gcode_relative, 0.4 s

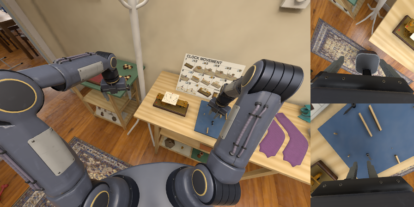R 426 -433 83, 0 0 -100, -84 -55 0, 28. L 496 142 250, 0 0 -100, 0 -100 0, 110. Base. Camera 50 -11 736, 62 -7 -78, -11 -99 0

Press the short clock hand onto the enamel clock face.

T1 G91 G1 X-13.0 Y-17.5 Z-24.3 A0.2 B0.1 C-1.6 S28.3
T2 G91 G1 X0.1 Y-0.3 Z0.0
